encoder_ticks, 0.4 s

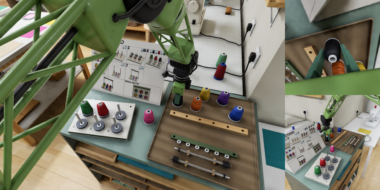R joints 9 65 78 0 36 -104, 1006 -141 38, 0 0 -100, 100 9 0, 45. Torso joints 855. Camera 435 -260 683, 60 34 -73, 44 -90 -6
2145,2789,2941,2052,2461,863,45,855

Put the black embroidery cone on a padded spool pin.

2144,2765,2947,2052,2480,864,37,855
